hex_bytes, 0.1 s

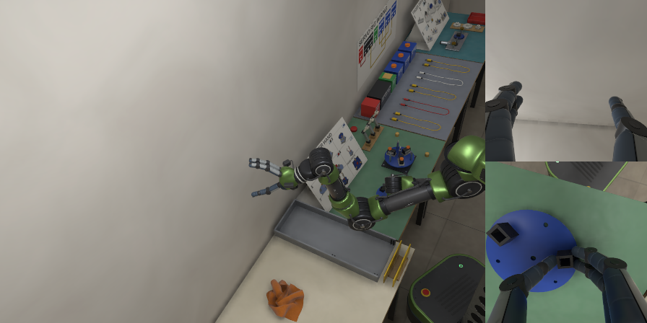R 394 1767 1247, 0 100 0, -27 0 -96, 21, tips 0 -21 146, 12 17 147, -12 17 147. L -177 1083 925, -99 -12 4, -13 98 -13, 126, tips 0 75 145, 12 -74 147, -12 -74 146. Base. Camera 2592, -15 72 68, 98 20 0

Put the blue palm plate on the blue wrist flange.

800800800800800800FA180083B7E08007CC7EC8007CD7EE800800800800800800000800800800800800800800800800800800800
